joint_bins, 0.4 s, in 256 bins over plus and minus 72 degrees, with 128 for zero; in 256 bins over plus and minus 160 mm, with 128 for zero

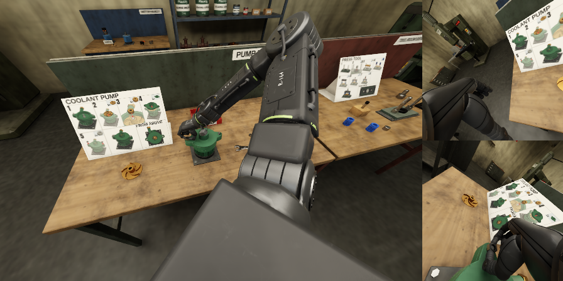R joints -24 119 -17 118 4 -2 98, 439 -372 120, 6 4 -100, 93 37 7, 6, tips 15 26 90, 15 50 92, 6 38 53, -8 35 48, -18 34 44. L joints 104 37 -90 105 68 -81 69, 559 102 305, 0 0 -100, -100 0 0, 81, tips 13 10 103, 18 -89 104, 3 -90 105, -11 -90 102, -24 -88 86. Torso joints 750. Base. Head -56 48. Camera 98 -68 599, 38 -56 -74, -83 -56 0

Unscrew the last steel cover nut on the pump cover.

101 123 161 98 104 192 86 0 128 128 128 127 129 128 128 128 128 128 129 127 128 129 127 128 128 128 128 128 128 128 255 128 128 128 128 128 128 128 128 128 128 128 128 128 128 128 128 128 128 128 128 128
